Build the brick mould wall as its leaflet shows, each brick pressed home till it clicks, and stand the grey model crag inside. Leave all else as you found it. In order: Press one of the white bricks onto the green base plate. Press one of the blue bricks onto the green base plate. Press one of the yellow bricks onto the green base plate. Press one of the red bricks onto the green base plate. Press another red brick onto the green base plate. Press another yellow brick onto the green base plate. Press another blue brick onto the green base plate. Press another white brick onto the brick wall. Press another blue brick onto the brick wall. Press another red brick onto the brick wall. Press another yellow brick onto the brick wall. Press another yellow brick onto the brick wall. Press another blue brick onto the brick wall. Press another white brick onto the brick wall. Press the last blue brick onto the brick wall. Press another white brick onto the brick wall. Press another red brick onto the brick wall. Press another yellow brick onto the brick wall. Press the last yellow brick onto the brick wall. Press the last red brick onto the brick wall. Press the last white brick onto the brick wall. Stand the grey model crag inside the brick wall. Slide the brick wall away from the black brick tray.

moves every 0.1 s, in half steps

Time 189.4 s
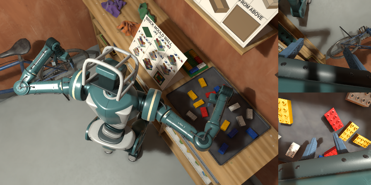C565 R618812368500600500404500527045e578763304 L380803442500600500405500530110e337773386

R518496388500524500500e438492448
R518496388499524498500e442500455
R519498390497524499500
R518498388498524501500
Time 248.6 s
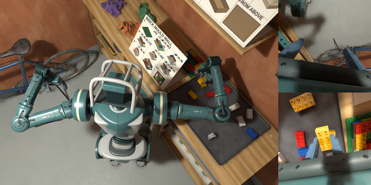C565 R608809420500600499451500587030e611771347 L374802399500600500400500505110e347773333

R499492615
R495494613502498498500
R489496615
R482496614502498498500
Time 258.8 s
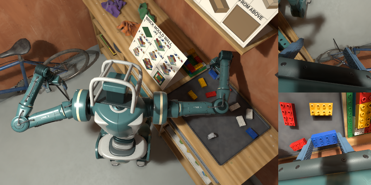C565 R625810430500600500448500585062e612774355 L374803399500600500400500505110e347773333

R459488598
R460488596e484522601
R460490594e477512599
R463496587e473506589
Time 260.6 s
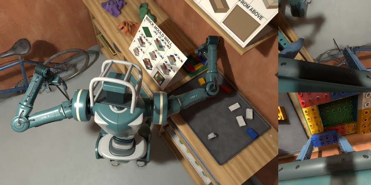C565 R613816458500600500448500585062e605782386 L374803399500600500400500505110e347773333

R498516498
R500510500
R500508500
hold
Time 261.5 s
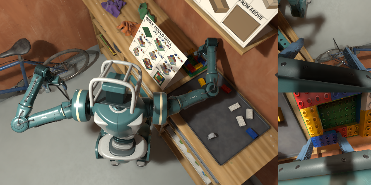C565 R613818458501600501448499585062e605783385 L373803398500600500400500505110e347773333

R500536500
R500534500
R500528500
R500516500
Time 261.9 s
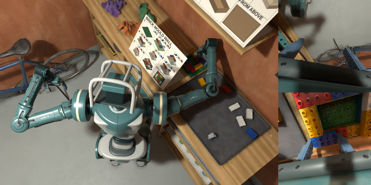C565 R613820458500600501448499585063e605783385 L373803398500600500400500505110e347773333

R500504500
R500502500
hold
hold
R500502500498500500515
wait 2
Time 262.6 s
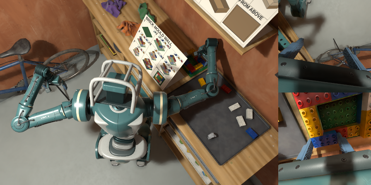C565 R613820458499600501448499585062e605783385 L374802399500600500400500505110e347773333

hold
hold
hold
hold
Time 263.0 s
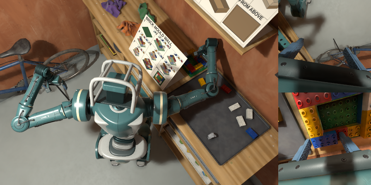C565 R613820458499600500448500585077e605783385 L374803399500600500400500505110e347773333

hold
R502484498
R503456495
R512442477
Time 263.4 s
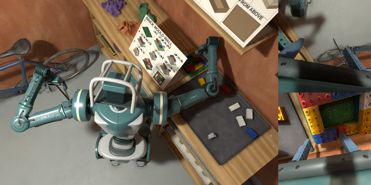C565 R614814457499600500448500585077e605782386 L374802399500600500400500505110e347773333

R528452445500502500500
R541474420500502500468
R548490406500502500500
R548498406500502500500
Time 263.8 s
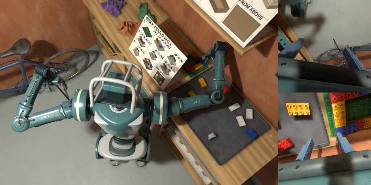C565 R623809440500600500449500586059e610779372 L374803399500600500400500505110e347773333

R548502406
R548502405498502500500
R550502404500504500500
R548502406500504500500
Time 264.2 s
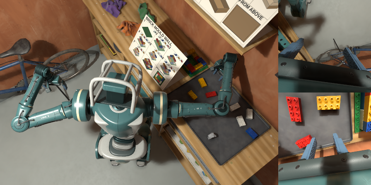C565 R633810420500600500451500587045e612772352 L374803399500600500400500505110e347773333

R550502404e490472418
R548502406500502500500
R550502406500504500500
R548502406
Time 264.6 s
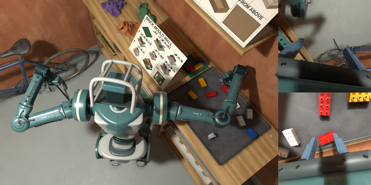C565 R643810400500600500453499588045e609767336 L374803399500600500400500505110e347773333

R550502404
R548502406500502498500
R547504411500504498500
R541510422
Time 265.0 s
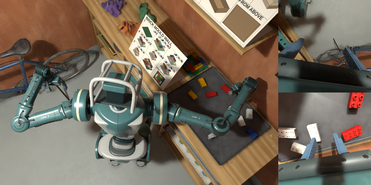C565 R654811380500600500454500589045e605763325 L374803399500600500400500505110e347773333

R531518441
R518518466
R507508484
R502502498
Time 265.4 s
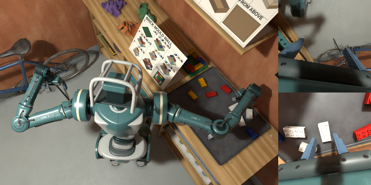C565 R657814374500600500454500589045e603763321 L374803399500600500400500505110e347773333

hold
hold
R498516502500504500500
R498534502500506500500
R498544502500506500500
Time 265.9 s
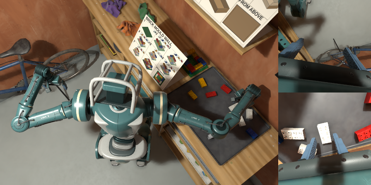C565 R657817375500600500456500590045e603763321 L374803399500600500400500505110e347773333

R500544500
R500534500
R500522500
R500510500
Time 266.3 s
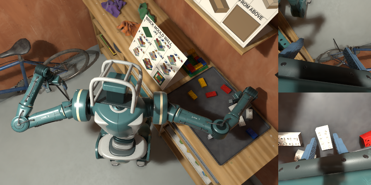C565 R657824375500600500457500590045e603764321 L374803399500600500400500505110e347773333

hold
hold
R500500500500500500477
hold
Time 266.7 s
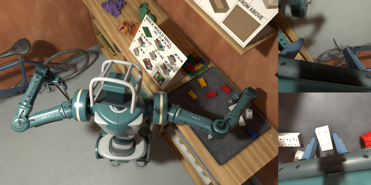C565 R657825375500600500457500590040e603764321 L374803399500600500400500505110e347773333

hold
hold
hold
hold
R498482502e500504498
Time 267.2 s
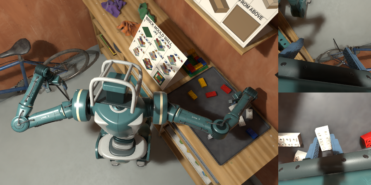C565 R657825375500600500457500590030e603764321 L374803399500600500400500505110e347773333

R497450507e500500500
R487438525500510500500
R470452555498526502500
R459470578498536502500
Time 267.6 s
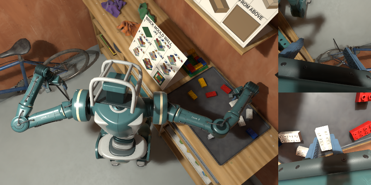C565 R654814380500600500466500594030e604764324 L374803399500600500400500505110e347773333

R456484584500538500500
R454490587500538500500
R453494589500538502500
R453494589500538502500
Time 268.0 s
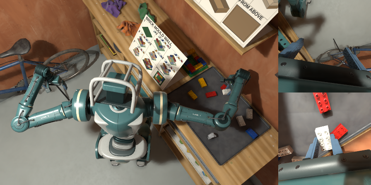C565 R644812399500600499493501600030e608765333 L374803399500600500400500505110e347773333

R453494589502538500500
R454494587502538500500
R453494589500540500500
R454494587500540502500
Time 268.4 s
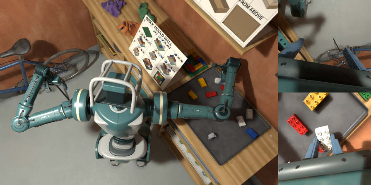C565 R634810417500600500521500598030e611770347 L374803399500600500400500505110e347773333

R454494587500538500500
R454492587500538500500
R453494589500538500500
R455494589500538500500
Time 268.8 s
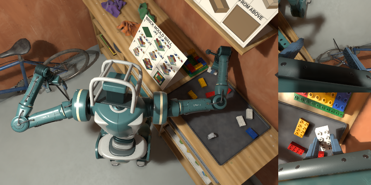C565 R624809436500600499548501588030e611778366 L374803399500600500400500505110e347773333

R454494587502538500500e482516589
R455494589502540500500e475508589
R454496587500538500500e469502588
R454498587500538500500
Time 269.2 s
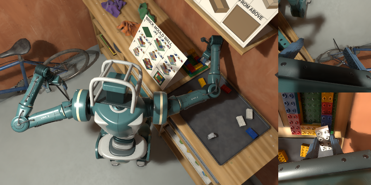C565 R614807455499600499571501571030e605780385 L374802399500600500400500505110e347773333

R456500584502538500500
R464506573502530500500
R472516555502520500500
R484520532500510498500
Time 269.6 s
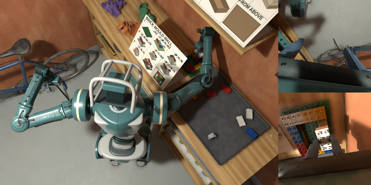C565 R607808469499600500584501554030e597780400 L374803399500600500400500505110e347773333

R493514514500504500500
hold
R500500500
hold
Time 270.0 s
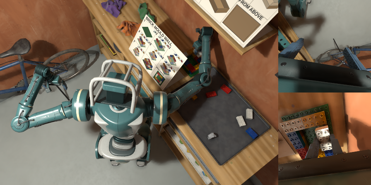C565 R605810472500600500586500551030e596781401 L374803399500600500400500505110e347773333

hold
R498512500500500498500
R496520499
R498522498498498498500
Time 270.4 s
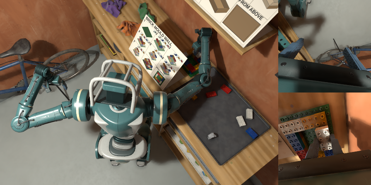C565 R605813472501600500586500552030e597782401 L374803399500600500400500505110e347773333

R500516498
hold
R500502500
hold
hold
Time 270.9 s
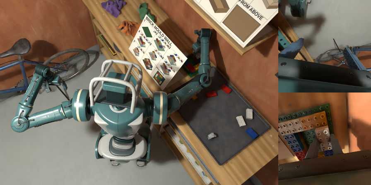C565 R605815472501600499585500552030e597783401 L374803399500600500400500505110e347773333

R500512500
R500522500500502498500
R500520500
R500512500
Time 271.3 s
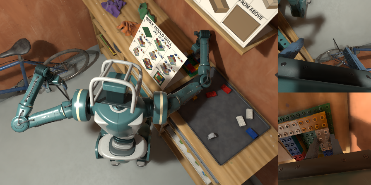C565 R605818472502600499586499552030e597784400 L374803399500600500400500505110e347773333

hold
R500504500
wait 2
R500514500
R500522500
R500530500498500500500
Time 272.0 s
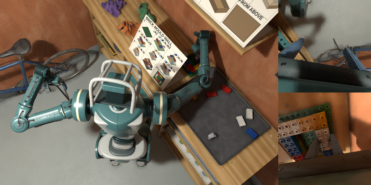C565 R605818472502600500586498552030e597784400 L373803398500600500400500505110e347773333

R500536500
R500536500
R500528500
R500516500
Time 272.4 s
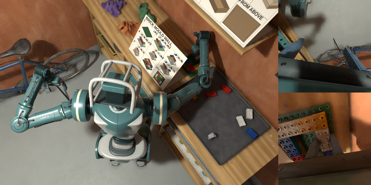C565 R605820472502600500586498552031e597785400 L373803398500600500400500505110e347773333

R500504500
R500502500
R500500500
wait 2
R500500500498500500515
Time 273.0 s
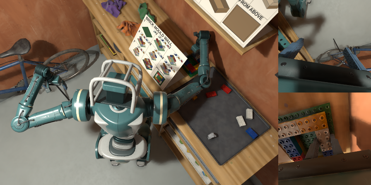C565 R605820472502600499586499552030e597785400 L374802399500600500400500505110e347773333

hold
hold
hold
hold
hold
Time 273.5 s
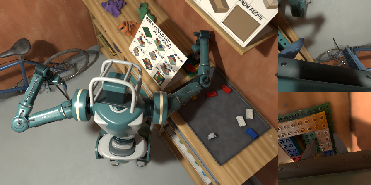C565 R605820472502600498586500552045e596785400 L374802399500600500400500505110e347773333

R500486498
R503458495
R513444475e515474483
R527452443
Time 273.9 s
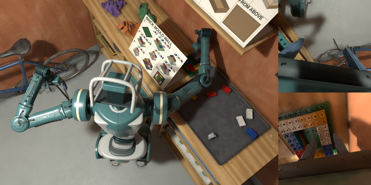C565 R605812470502600498585500552045e598782399 L374803399500600500400500505110e347773333

R542472416500498500500
R547488403
R547498401500498502500
R549502400500498502500
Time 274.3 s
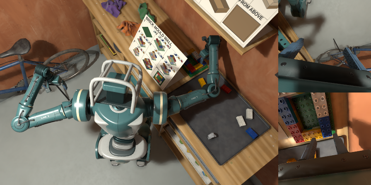C565 R615809450502600499585499553045e607781381 L374802399500600500400500505110e347773333

R549502400
R549502400498498500500
R547500401
R549500400500498502500
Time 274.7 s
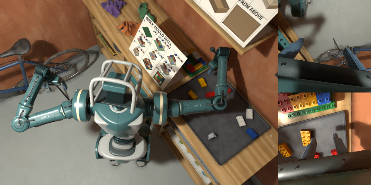C565 R626809429502600499584499554045e612775359 L374803399500600500400500505110e347773333

R549500400500498502500
R549502402500498500500
R549502402500498500500e483466416
R549502400500498500500e480474424
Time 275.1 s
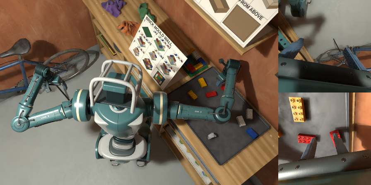C565 R636810408501600499583499556045e610766339 L374803399500600500400500505110e347773333

R549500400
R549500400500498500500
R549500402
R551502400500498500500
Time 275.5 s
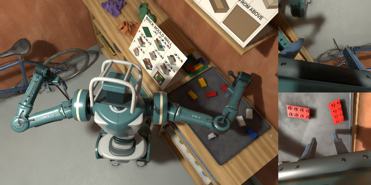C565 R647810387501600500582500557045e605762325 L374803399500600500400500505110e347773333

R549502400
R549500400498498500500
R549500400498498498500
R549502400500498498500
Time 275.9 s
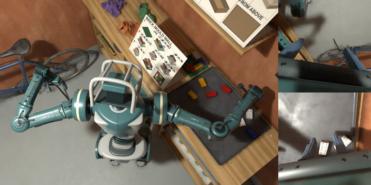C565 R657810366500600500581500558045e600760317 L374803399500600500400500505110e347773333

R549502400500498500500
R549500400500498500500
R549500402
R548502405498498498500
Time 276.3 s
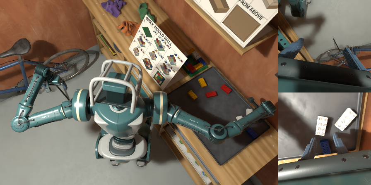C565 R668810345500600501581500559045e599761314 L374803399500600500400500505110e347773333

R540510418
R532518438
R521518461
hold
